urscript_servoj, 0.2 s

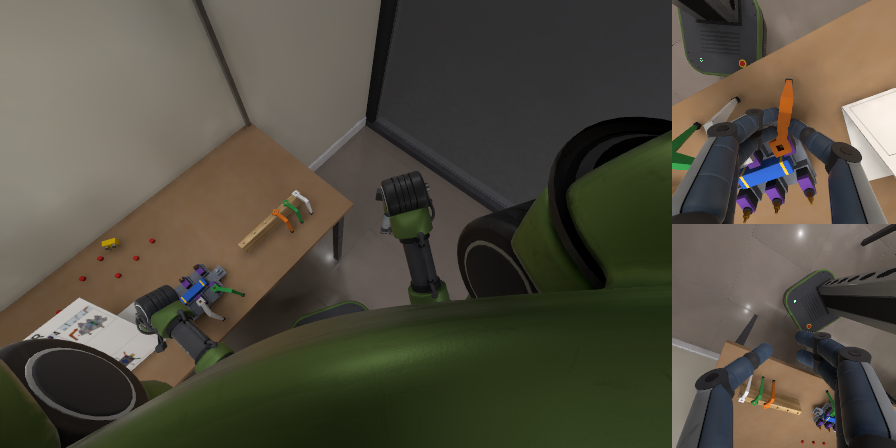R joints 0 -23 144 -16 -91 -158, 315 -247 319, -13 2 -99, -88 45 12, 25, tips 0 -22 146, 12 21 147, -12 21 147. L joints 36 -18 102 -36 -68 -119, 263 430 98, -11 -4 -99, 1 100 -4, 7, tips 0 12 145, 12 -12 147, -12 -13 146. Torso joints 845. Base. Camera 85 -18 1006, 36 -12 -92, -32 -95 0
servoj([-0.0054, -0.4054, 2.5102, -0.2798, -1.5930, -2.7613]) # right
rq_move(204) # right
set_thumb([0.000, -0.022, 0.146]) # right
set_index([0.012, 0.021, 0.147]) # right
set_middle([-0.012, 0.021, 0.147]) # right
servoj([0.6218, -0.3176, 1.7750, -0.6256, -1.1834, -2.0851]) # left
rq_move(240) # left
set_thumb([0.000, 0.012, 0.145]) # left
set_index([0.012, -0.012, 0.147]) # left
set_middle([-0.012, -0.013, 0.146]) # left
set_torso([0.845])
set_base([0.000, 0.000, 0.0000])

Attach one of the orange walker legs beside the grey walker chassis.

set_thumb([0.000, -0.022, 0.145]) # right
set_index([0.012, 0.020, 0.147]) # right
servoj([0.6214, -0.3134, 1.7561, -0.6288, -1.1717, -2.0751]) # left
rq_move(255) # left
set_thumb([0.000, 0.004, 0.142]) # left
set_index([0.012, -0.003, 0.143]) # left
set_middle([-0.012, -0.007, 0.144]) # left
set_base([0.000, 0.000, -0.0001])
